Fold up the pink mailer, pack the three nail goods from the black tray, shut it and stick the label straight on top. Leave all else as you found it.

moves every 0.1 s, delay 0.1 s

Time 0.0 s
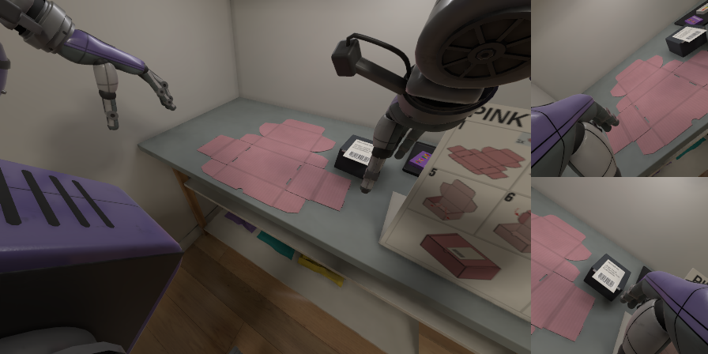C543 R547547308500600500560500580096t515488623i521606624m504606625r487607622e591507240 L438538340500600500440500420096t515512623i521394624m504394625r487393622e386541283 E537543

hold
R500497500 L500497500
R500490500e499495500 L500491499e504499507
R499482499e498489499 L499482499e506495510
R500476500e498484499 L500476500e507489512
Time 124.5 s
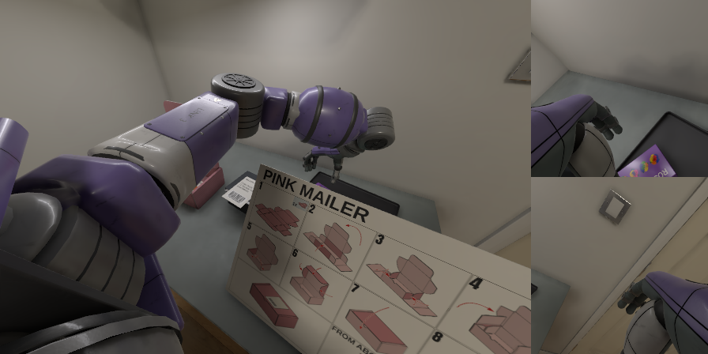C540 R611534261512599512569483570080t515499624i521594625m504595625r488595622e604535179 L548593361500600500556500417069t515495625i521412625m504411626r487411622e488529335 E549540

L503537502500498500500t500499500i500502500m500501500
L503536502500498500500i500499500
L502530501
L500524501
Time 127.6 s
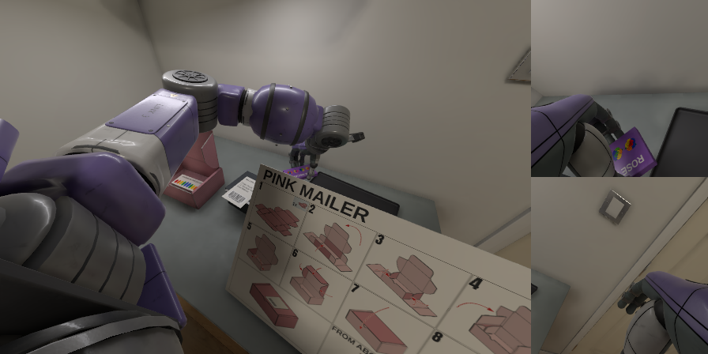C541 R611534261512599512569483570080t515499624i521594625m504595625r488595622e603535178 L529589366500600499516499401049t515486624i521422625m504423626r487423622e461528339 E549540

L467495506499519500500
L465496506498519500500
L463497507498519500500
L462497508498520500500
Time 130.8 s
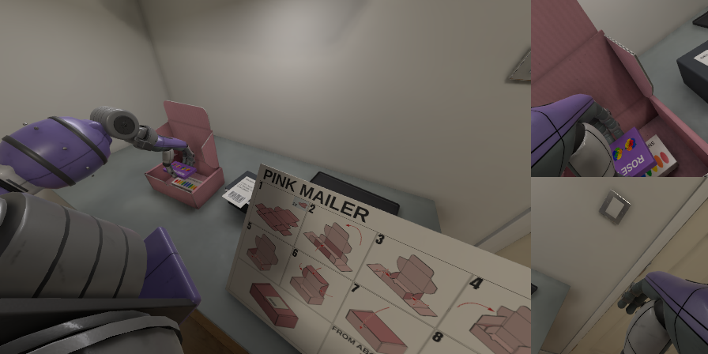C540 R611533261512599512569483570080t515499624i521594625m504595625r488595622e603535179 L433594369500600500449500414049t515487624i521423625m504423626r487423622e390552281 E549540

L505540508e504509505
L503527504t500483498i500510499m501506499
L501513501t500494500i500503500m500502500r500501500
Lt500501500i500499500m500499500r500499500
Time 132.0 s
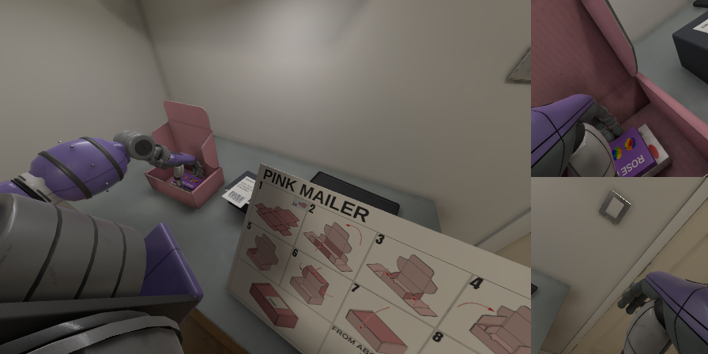C541 R611533261512599512569483570080t515499624i521594625m504595625r488595622e604534179 L434606371500600500450500413065t515494625i521413625m504413626r487413622e391555283 E549540

hold
L498478497
L496457492499499501500e496490496
L493455482495499503500e495487494
L491465473490500505500e495485495
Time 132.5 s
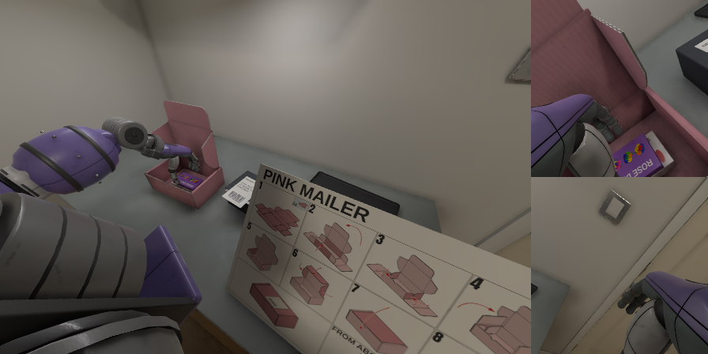C541 R611534261512599512569483570080t515499624i521594625m504595625r488595622e603535179 L432593367498600497451497413065t515493625i521413625m504413626r487412622e390551281 E549540

L496477468488500506500e496485497
L506485467488500506500e496486497
L524492469491500505500e499491503
L539496472494500503500e502494510
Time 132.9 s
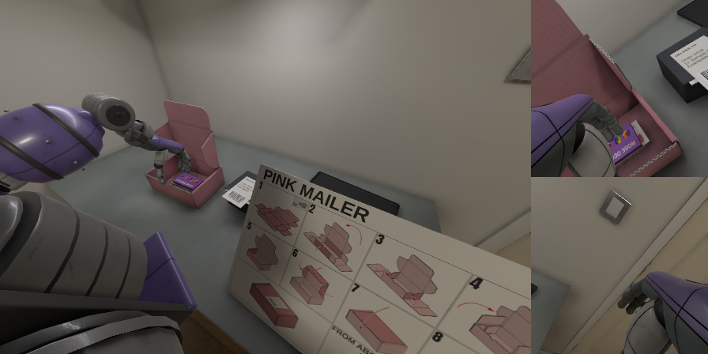C540 R611534261512599512569483570080t515499624i521594625m504595625r488595622e604535179 L437585351489598482452479415065t515493625i521413625m504413626r487412622e388546280 E549540

L547499477496500502500e503494516
L550500482497500501500e506493524
L551500493e510491534
L550499506500500499500e516491542
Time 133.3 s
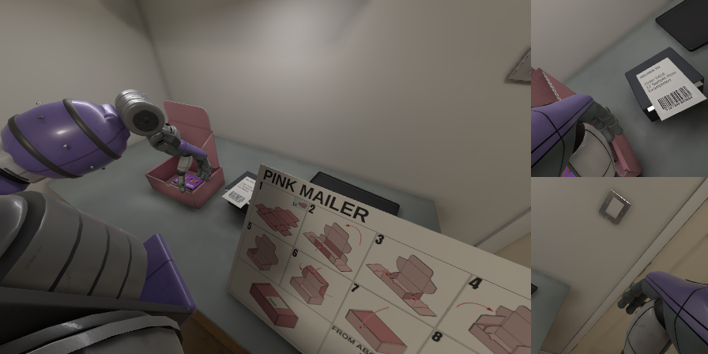C540 R611534261512599512569483570080t515499624i521594625m504595625r488595622e604535179 L455585345487597479453475415065t515493625i521413625m504413626r487413622e391543290 E549540

L550499518502501498500e520492545
L546499527504500497500
L541500533506500497500
L537501538507500496500
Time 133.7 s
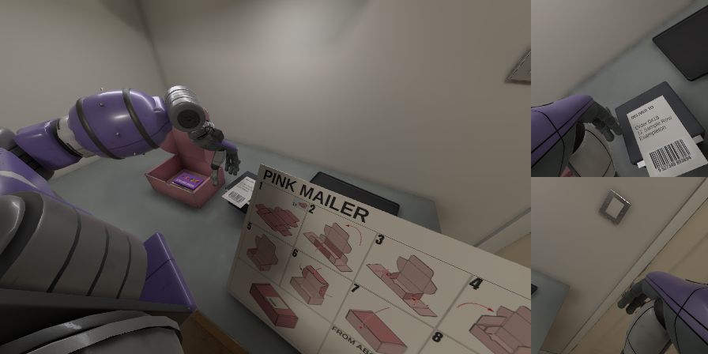C541 R611534261512599512569483570080t515499624i521594625m504595625r488595622e604535178 L476585355490598483452481414065t515493625i521413625m504413626r487412622e401538308 E549540

L536501539507500496500
L537501537507501496500
L541500528506502496500
L543500517505503497500
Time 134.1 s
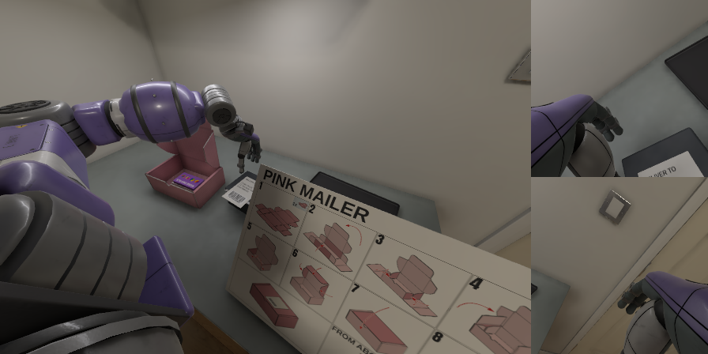C541 R611534261512599512569483570080t515499624i521594625m504595625r488595622e604535178 L492585370496600492450491414065t515493625i521413625m504413626r487412622e414533321 E549540

L548501504505505497500
L552501495504506497500
Re500499500 L553500488503507498500e535491520
L552500485503507499500e537490518
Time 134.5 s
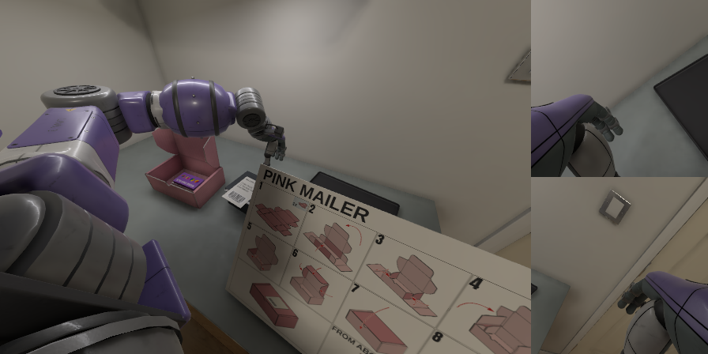C541 R611534261512599512569483570080t515499624i521594625m504595625r488595622e603534178 L517585368498600498441497419065t515493625i521413625m504413626r487412622e428530331 E549540

L549500480502506499500e537491516
L548503475501505499500
L547503470500505500500
L544503467499504500500
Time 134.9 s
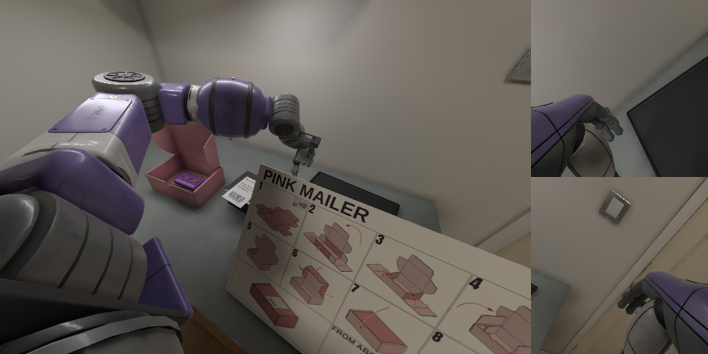C541 R611534261512599512569483570080t515499624i521594625m504595625r488595622e604534178 L535586359499600499436498423065t515493625i521413625m504413626r487412622e444527336 E549540

L543503464498504501500e543493508
L542503464499504501500e544492505
L542503464499504501500
L541503463498504501500
